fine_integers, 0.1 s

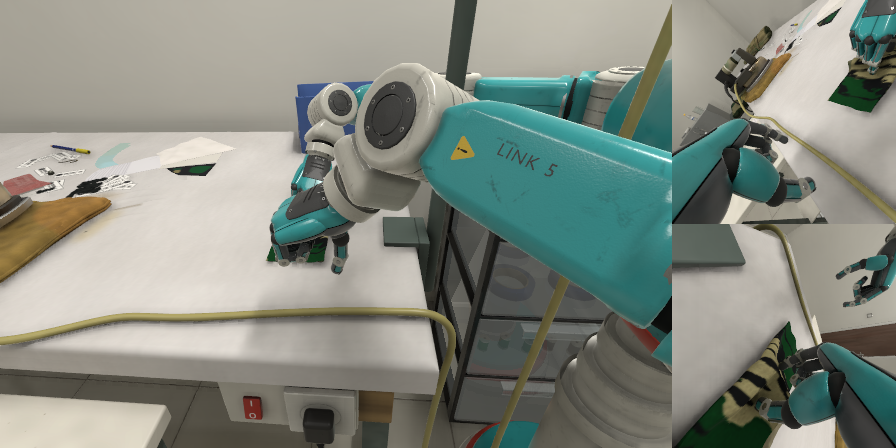R 480 -78 795, 26 1 -96, 0 100 1, 21, tips 10 9 82, 10 52 83, 4 29 49, -7 27 44, -15 26 40. L 450 105 863, 5 -15 -99, -98 18 -8, 27, tips 10 -6 82, 10 -56 83, 4 -29 49, -6 -27 44, -14 -25 39. Camera 398 357 1058, 9 -85 -52, -100 -9 -3
48003,-7807,79528,43,28756,88,2133,996,920,8199,991,5194,8304,419,2892,4897,-721,2656,4388,-1452,2575,3971,45024,10536,86335,19683,-23641,2297,2695,995,-560,8205,1002,-5608,8300,402,-2881,4895,-622,-2685,4370,-1447,-2534,3887

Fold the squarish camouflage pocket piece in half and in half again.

48019,-7784,79357,43,28755,78,2147,1004,911,8199,992,5210,8306,420,2893,4905,-727,2659,4386,-1428,2574,3983,45017,10552,86338,19687,-23647,2291,2694,1006,-592,8197,1004,-5621,8300,395,-2907,4910,-621,-2687,4380,-1439,-2533,3891
